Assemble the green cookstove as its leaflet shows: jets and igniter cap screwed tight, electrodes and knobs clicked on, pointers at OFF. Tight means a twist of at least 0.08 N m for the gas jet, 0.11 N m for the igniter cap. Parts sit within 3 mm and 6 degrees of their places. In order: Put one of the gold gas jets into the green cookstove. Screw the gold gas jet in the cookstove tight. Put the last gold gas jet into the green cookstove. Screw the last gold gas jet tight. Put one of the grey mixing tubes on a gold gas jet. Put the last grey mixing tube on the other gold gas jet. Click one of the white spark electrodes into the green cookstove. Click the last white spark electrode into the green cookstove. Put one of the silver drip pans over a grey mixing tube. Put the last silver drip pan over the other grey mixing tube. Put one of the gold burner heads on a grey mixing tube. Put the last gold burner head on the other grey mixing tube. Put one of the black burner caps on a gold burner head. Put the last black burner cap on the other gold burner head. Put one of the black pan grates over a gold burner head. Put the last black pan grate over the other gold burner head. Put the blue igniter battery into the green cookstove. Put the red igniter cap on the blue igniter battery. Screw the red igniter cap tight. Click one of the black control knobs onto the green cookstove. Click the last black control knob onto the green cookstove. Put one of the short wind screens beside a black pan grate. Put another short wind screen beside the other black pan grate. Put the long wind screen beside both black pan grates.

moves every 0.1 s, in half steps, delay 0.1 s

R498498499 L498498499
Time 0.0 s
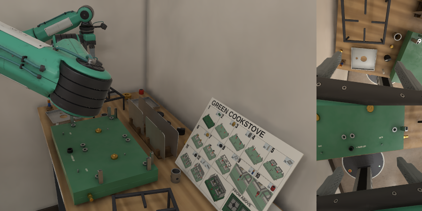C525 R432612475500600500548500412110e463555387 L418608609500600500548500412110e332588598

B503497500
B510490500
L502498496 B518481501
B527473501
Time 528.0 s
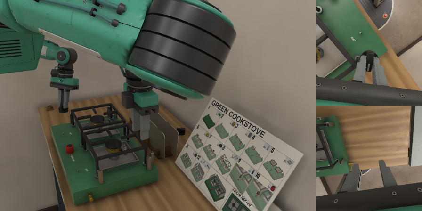C525 R491602422500600500548500412040e506522334 L402640538490597476408499539013e319568574

L497498481498532499500
L499498482500532500500
L500498480500532500500
L498498480500532500500e519520495
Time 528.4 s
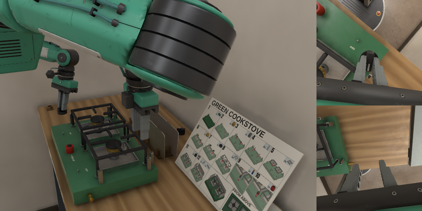C525 R491602422500600500548500412040e506522334 L402641535484597479420500560013e323571575

L497498481500532500500
L497500481500532500500
L501502483501532498500
L500504485500532500500
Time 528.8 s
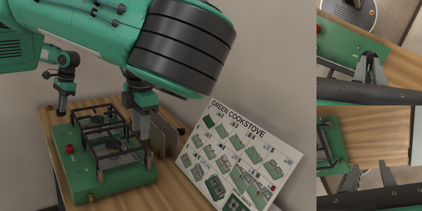C525 R491602422500600500548500412040e506522334 L402641530480597484438500578013e328575574

L500506485500530500500
L502512481500524500500
L506528476500514500500
L508540475
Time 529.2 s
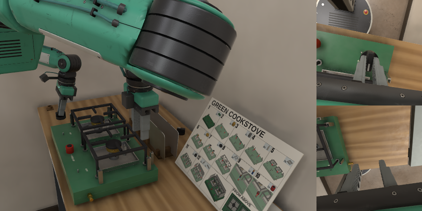C525 R491602422500600500548500412040e506522334 L403643527477597488455500589013e332578574

L509538480
L506528485e506522481
L501514492e501512487
hold
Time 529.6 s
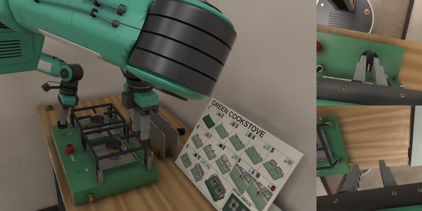C525 R491602422500600500548500412040e506522334 L405651523476596488456500590013e335584569

hold
hold
L498504499
L498508499
L497512501
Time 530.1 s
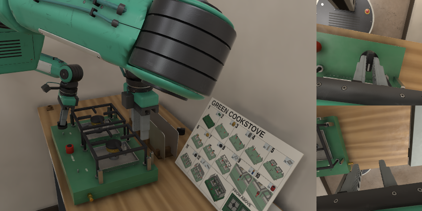C525 R491602422500600500548500412040e506522334 L405651523477597489456500590013e335584569

L497514501
L498514499
L498512499
L498510499
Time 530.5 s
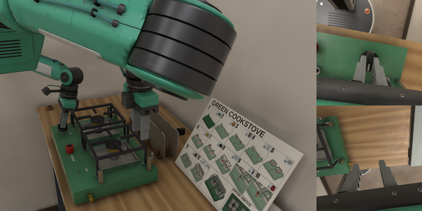C525 R491602422500600500548500412040e506522334 L405655523476597489456500590013e335585568

L496508498
L496504498
L498502499
L498502499
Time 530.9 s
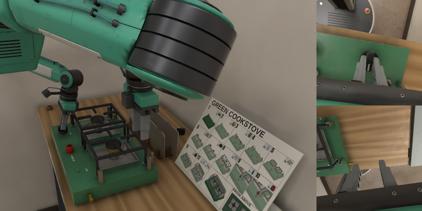C525 R491602422500600500548500412040e506522334 L405657523477597489456500590013e335585568

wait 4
L497500501
hold
L497502501
hold
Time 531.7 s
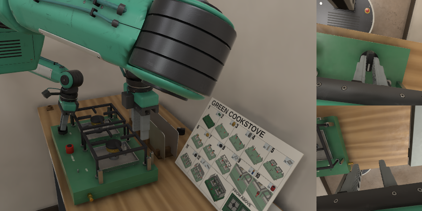C525 R491602422500600500548500412040e506522334 L404657523477597489456500590013e335585568

L498502499
L498502499
L500502500
L500502500
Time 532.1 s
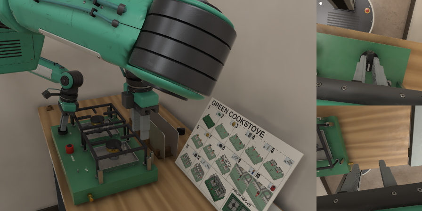C525 R491602422500600500548500412040e506522334 L404658523476597489456500590013e335585567

L498504499
hold
L498502499
hold
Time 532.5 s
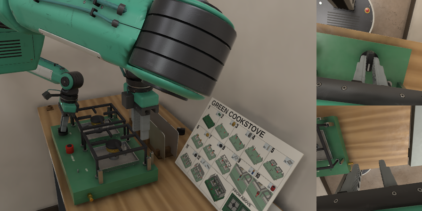C525 R491602422500600500548500412040e506522334 L405659523476597489456500590013e335586567

L498502499
hold
L497502501
L497504501
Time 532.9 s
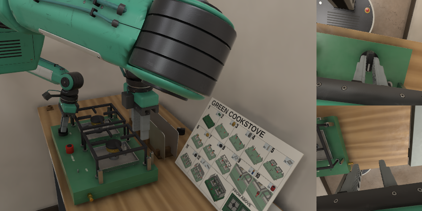C525 R491602422500600500548500412040e506522334 L405659523477597489456500590013e335586567

hold
L498502499
L498502499
L498502499
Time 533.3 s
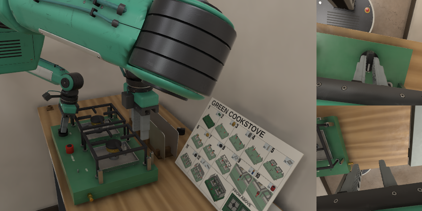C525 R491602422500600500548500412040e506522334 L404660523477597489456500590013e335586567

L498502499
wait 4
L498496499
hold
L498494499
hold
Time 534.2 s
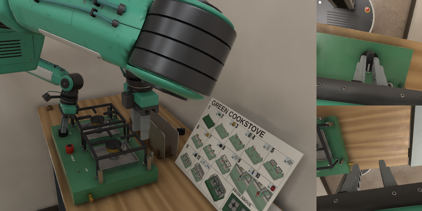C525 R491602422500600500548500412040e506522334 L404660523477597489456500590013e335586567

hold
hold
hold
hold
L498494499
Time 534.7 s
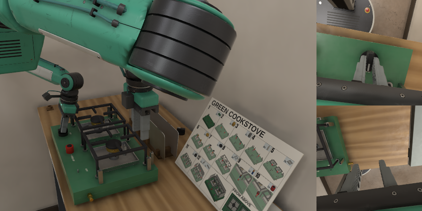C525 R491602422500600500548500412040e506522334 L404660523477597489456500590013e335586567

L498490499
L498488499
L498488499
L498490499
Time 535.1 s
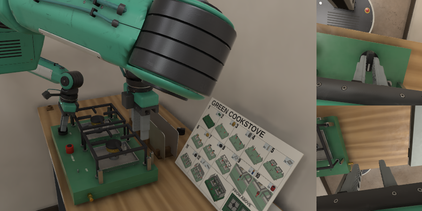C525 R491602422500600500548500412040e506522334 L405658523477597489456500590013e335585567

L497494501
hold
L498498499
hold
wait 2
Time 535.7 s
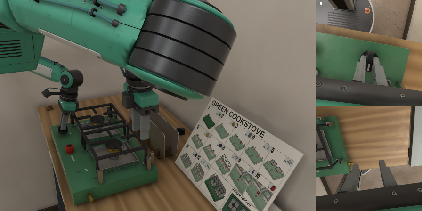C525 R491602422500600500548500412040e506522334 L405657523477597489456500590013e335585568

hold
L498502499
hold
L497502501
L497504501
L498504499
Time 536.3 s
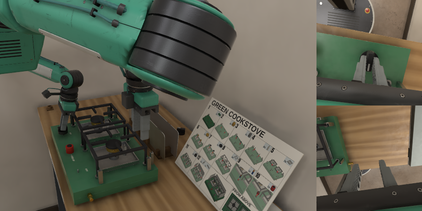C525 R491602422500600500548500412040e506522334 L405657523477597489456500590013e335585568

L498504499
L498504499
L498504499
L498504499
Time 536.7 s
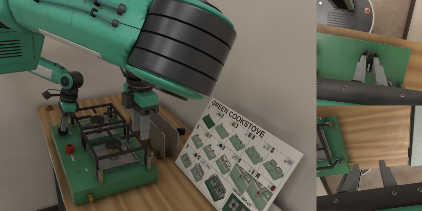C525 R491602422500600500548500412040e506522334 L404658523476597489456500590013e335585568

hold
L498502499
L498504499
Le496504494
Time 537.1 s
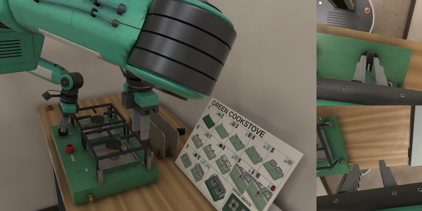C525 R491602422500600500548500412040e506522334 L404659523477597489456500590013e335586567

L498502499
L498502499
hold
L498502499
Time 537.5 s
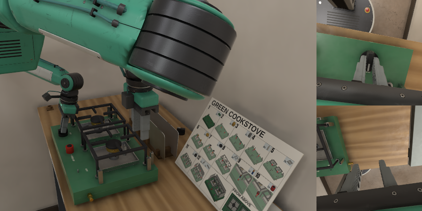C525 R491602422500600500548500412040e506522334 L404660523477597489456500590013e335586566

hold
L498502499
L498502499
L498504499
hold
hold
L498506499
hold
L498500499
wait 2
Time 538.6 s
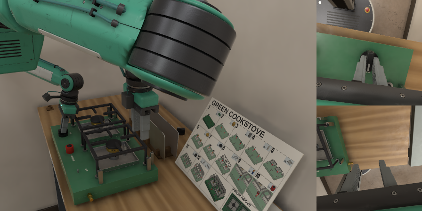C525 R491602422500600500548500412040e506522334 L404660523477597489456500590013e335586566

hold
hold
hold
L498498499
hold
hold
L498496499
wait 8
L498498499500500500515
hold
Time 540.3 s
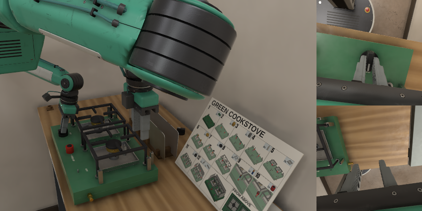C525 R491602422500600500548500412040e506522334 L404660523477597489456500590013e335586566

hold
hold
hold
hold
L498490499
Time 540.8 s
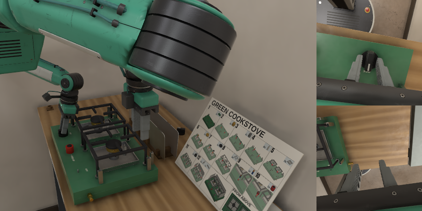C525 R491602422500600500548500412040e506522334 L404660523477597489456500590028e335586567

L497478501
L499462502
L498448499
L497438497
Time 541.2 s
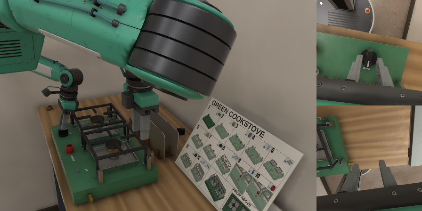C525 R491602422500600500548500412040e506522334 L405654523477597489456500590028e335585568

L497434497
L496442498e500490511
L497454501e499494506
L497474501
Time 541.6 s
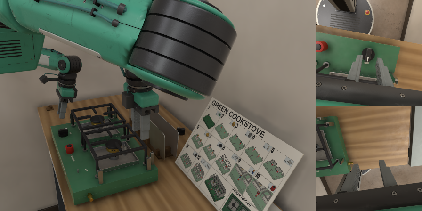C525 R491602422500600500548500412040e506522334 L404641522477597489456500590028e335582571

hold
hold
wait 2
L510496502500494500500
L522492505501486498500
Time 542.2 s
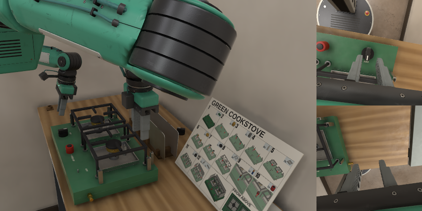C525 R491602422500600500548500412040e506522334 L404639523477597489456500590028e335582572

L533488510501478498500
L540486513501474498500
L546488515501470498500
L550488515503468499500
